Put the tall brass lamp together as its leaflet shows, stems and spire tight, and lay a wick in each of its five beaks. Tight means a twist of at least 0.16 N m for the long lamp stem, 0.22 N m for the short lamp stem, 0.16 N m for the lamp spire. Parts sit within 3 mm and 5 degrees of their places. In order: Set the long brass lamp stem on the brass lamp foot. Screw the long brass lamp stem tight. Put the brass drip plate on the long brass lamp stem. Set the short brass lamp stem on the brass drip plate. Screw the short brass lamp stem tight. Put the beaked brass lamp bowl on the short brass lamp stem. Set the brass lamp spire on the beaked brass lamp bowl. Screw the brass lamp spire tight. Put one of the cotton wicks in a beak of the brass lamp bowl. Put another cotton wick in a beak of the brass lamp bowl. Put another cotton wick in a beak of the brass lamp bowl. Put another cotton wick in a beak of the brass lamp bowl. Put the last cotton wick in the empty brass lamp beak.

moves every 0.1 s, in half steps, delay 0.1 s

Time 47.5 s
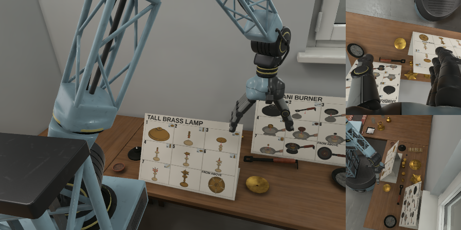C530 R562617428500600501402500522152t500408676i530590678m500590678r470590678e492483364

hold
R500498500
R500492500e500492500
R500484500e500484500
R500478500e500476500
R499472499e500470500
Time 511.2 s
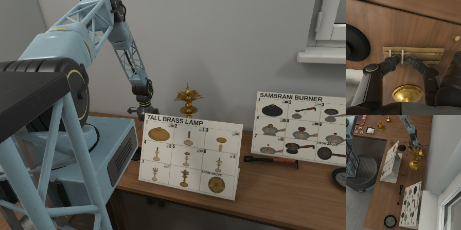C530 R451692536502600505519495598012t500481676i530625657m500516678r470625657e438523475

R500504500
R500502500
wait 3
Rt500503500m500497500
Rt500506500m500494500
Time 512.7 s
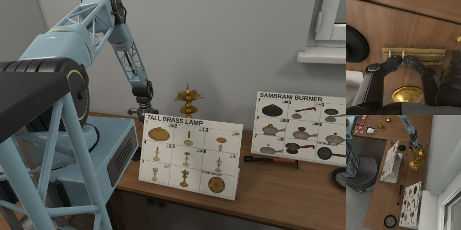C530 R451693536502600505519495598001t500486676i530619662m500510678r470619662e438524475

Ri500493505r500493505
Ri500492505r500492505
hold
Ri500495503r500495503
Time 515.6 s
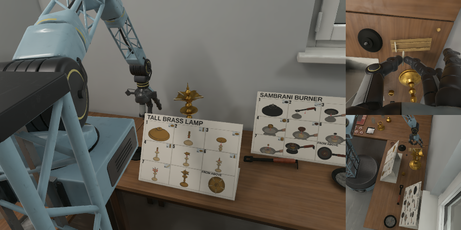C530 R451664535501600500531499595001t500487676i530606671m500510678r470606671e434502469

R504412496500512500500
R508414494499512499500
R518416490496516499500
R524420490496520499500
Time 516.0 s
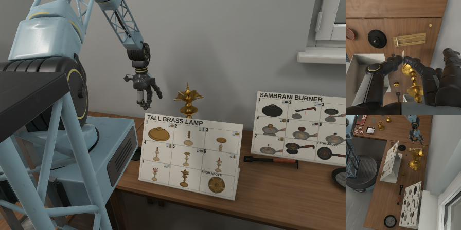C530 R453646534501600500538499592001t500487676i530606671m500510678r470606671e432487462

R528420489497524497500
R531420486496526496500
R532418484496526496500
R535420484496526496500
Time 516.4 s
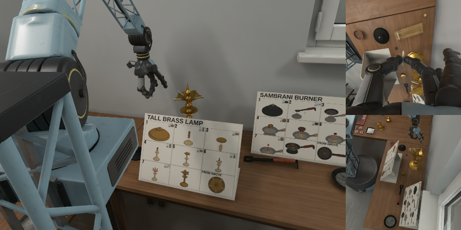C530 R458628532503600498553500585001t500487676i530606671m500510678r470606671e430477456

R540424486496526496500
R542434486496526496500
R548452486496528496500
R555470484494530497500
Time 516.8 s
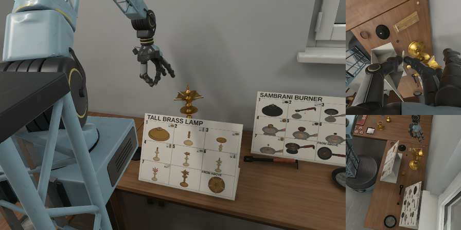C530 R466612528505600495569500573001t500487676i530606671m500510678r470606671e429468450

R564486484494532497500
R566496481494532497500
R565498480494532497500e511518514
R565498480494532497500
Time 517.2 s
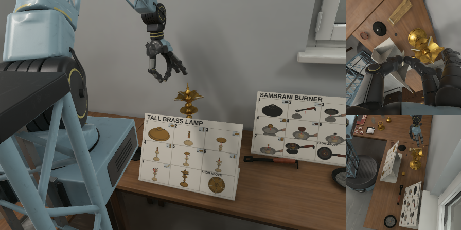C530 R479608525505599491584501555001t500487676i530606671m500510678r470606671e432468450

R566498481494532497500
R568498483494532497500
R565506483493530496500
R558518484493530496500
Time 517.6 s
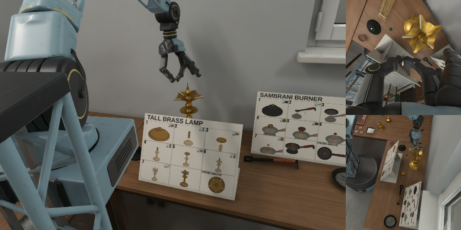C530 R493608521504599486594501533000t500487676i530606671m500510678r470606671e436472453

R551536488494530497500
R542554491493526499500
R531564500493520499500
R518566507496514499500
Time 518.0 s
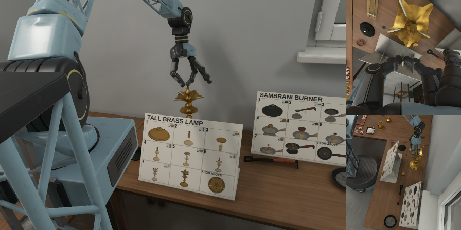C530 R504615518502598480599500512000t500487676i530606671m500510678r470606671e441481459

R509558508
R504546507
R499532504
R497520503
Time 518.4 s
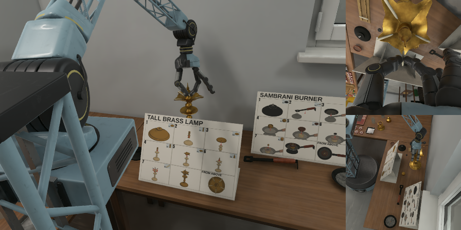C530 R507627519501597477600500506000t500487676i530606671m500510678r470606671e445491464

R499508501
hold
hold
hold
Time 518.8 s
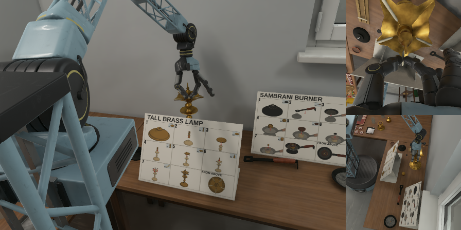C530 R507630519502597478600500506000t500487676i530606671m500510678r470606671e445493465

hold
R500500500
hold
R501504501
R503506500
R503506500
R501504499
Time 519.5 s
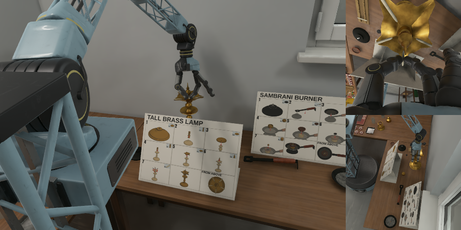C530 R507630520502597478600500506000t500487676i530606671m500510678r470606671e445493465

R501504499
R501504499
hold
R500500500
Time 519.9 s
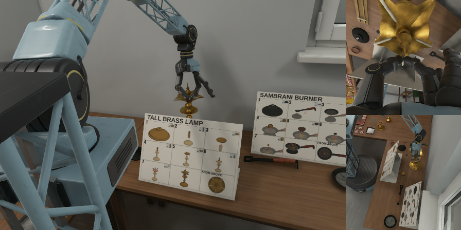C530 R507631520502597478600500506000t500487676i530606671m500510678r470606671e445494465

R500500500
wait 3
Rt500502499m500497499
Rt500501500m500499500
Rt500499500m500501500
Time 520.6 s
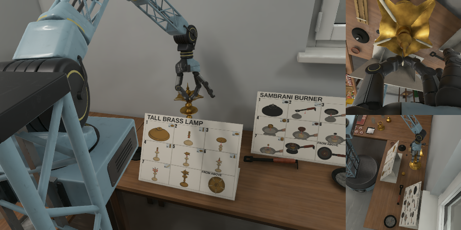C530 R507632520502597478600500506001t500486676i530606671m500511678r470606671e445494465

Rt500499500
Rt500499500m500501500
Rt500498500m500501500
Rt500497500m500503500
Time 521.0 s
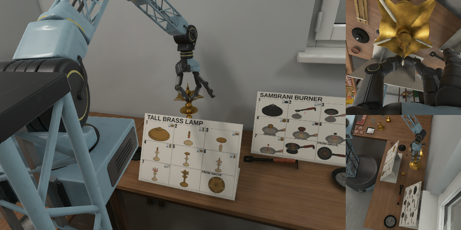C530 R507632520502597478600500506004t500485676i530606671m500512679r470606671e445494465

Ri500502499r500502499
Rt500499500i500510493r500510493
Ri500514490r500514490
Ri500513490r500513490
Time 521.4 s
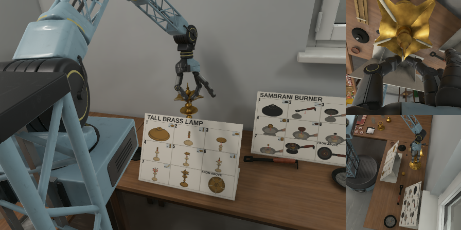C530 R507632520502597478600500506009t500483676i530611667m500515679r470611667e445494465

Ri500509493r500509493
Ri500506496r500506496
hold
Ri500501499r500502499
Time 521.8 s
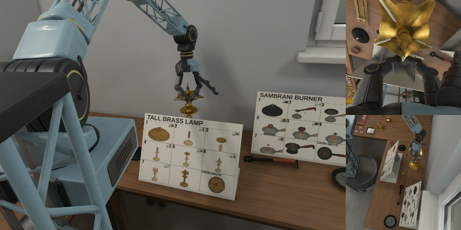C530 R507632520502597478600500506009t500483676i530625657m500515679r470624658e445494465

hold
Ri500502498
R500496500t500499500i500504496m500502500r500501499
R500490497i500504496
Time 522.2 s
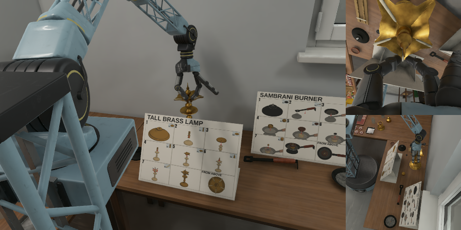C530 R507632520502597478600500506009t500483676i530622660m500515679r470623658e445494465

R500480497
R500466494
R496450493i500504496
R490438490501496501500i500503497
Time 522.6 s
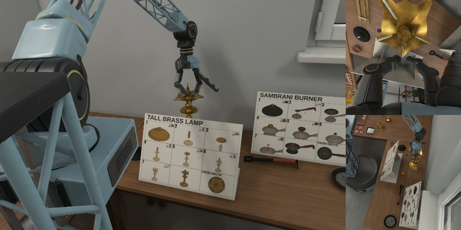C530 R507626519502598478600500506012t500482676i530622659m500517679r470623658e445491464

R479430493504488501500
R466432497506482500500e467440468
R452446503506476500500
R439468507506472503500
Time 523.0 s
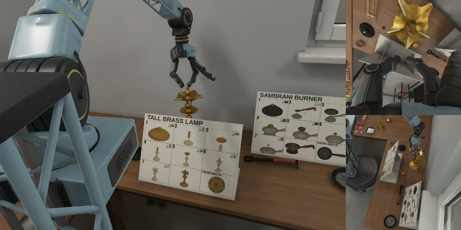C530 R502612518503598482599500516012t500482676i530621660m500517679r470623658e441479457

R435488512506468503500
R432498514506466503500
R429502514503466503500
R427502515503466503500i500503497
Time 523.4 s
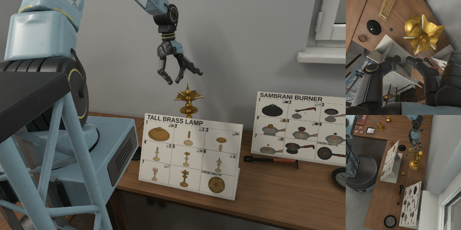C530 R488610521505599487592500539012t500482676i530621660m500517679r470623658e434471452

R429502514506466503500
R428500516506468503500
R428506513504468504500i500503497
R432514514506466503500
